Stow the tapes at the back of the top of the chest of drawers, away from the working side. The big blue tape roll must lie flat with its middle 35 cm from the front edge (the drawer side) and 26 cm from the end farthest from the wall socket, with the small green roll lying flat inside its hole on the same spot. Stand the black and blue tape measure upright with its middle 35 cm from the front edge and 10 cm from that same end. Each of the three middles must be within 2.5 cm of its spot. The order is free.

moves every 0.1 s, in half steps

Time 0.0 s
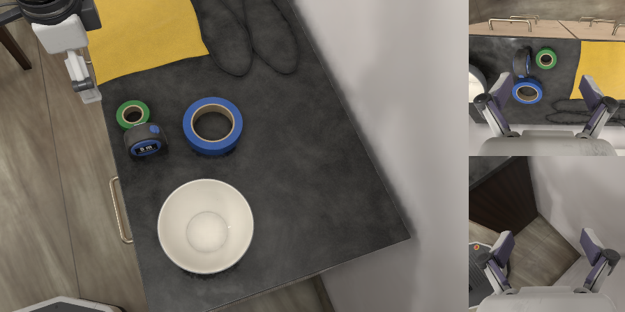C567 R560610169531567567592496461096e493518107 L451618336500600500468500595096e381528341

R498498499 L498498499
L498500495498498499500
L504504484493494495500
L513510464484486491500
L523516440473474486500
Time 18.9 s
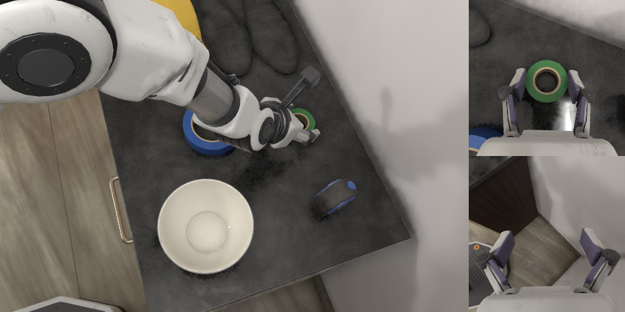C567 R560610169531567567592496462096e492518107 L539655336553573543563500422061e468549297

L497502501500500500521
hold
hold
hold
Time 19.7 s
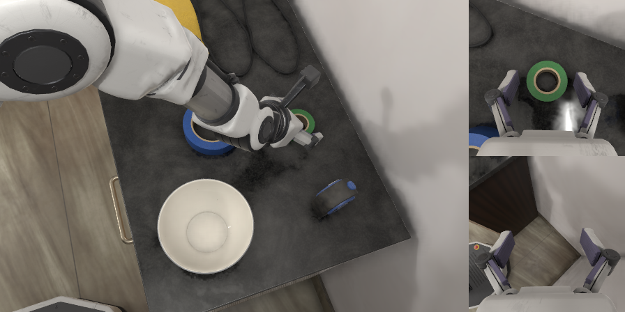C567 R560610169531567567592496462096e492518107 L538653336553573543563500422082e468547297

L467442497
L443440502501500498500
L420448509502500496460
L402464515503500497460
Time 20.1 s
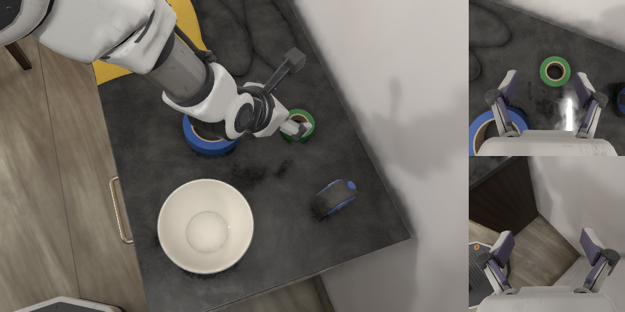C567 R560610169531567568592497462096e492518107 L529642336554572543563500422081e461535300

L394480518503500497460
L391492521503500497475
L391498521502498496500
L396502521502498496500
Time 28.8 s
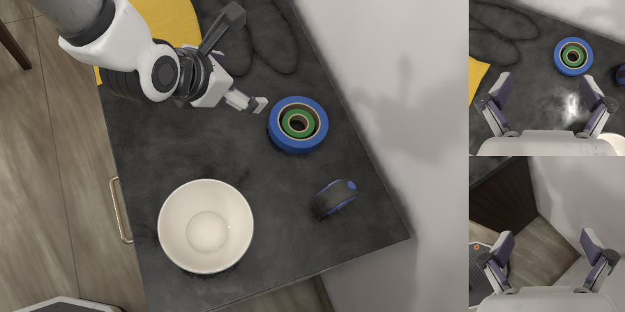C567 R560610169531567567592496462096e492518107 L509625337554572544562500422096e441517308

hold
hold
hold
hold
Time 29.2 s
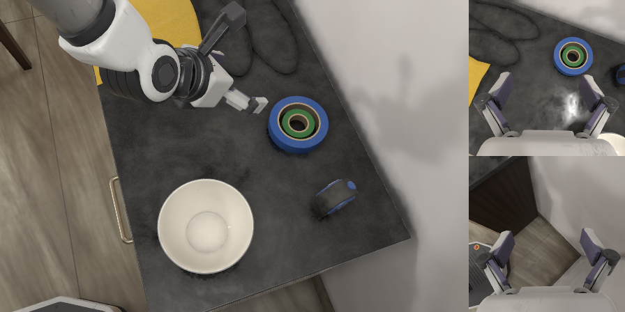C567 R560610169531567567592496462096e492518107 L509625337554572544562500422096e441517308

done
